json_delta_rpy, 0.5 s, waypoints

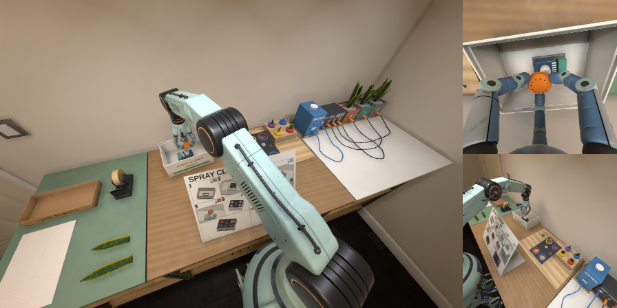R 644 234 124, 0 -1 -100, 51 86 -1, 33, tips 0 -26 145, 21 12 145, -21 12 145. Base. Head -18 50. Camera 41 186 709, 61 -20 -77, -31 -95 0

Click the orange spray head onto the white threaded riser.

{"arm": {"position": {"x": 7.2, "y": 13.4, "z": -22.5}, "rotation": {"roll": 0.4, "pitch": -0.4, "yaw": 1.6}, "grip": 0.13, "thumb": {"thumb_x": 0.0, "thumb_y": 16.5, "thumb_z": -7.6}, "index": {"index_x": -20.1, "index_y": -12.8, "index_z": -12.0}, "middle": {"middle_x": 20.8, "middle_y": -11.6, "middle_z": -10.7}}, "base": {"forward": 0.1, "left": 0.3, "turn_left": 0.0}, "head": {"pan": 0.1, "tilt": 0.0}}
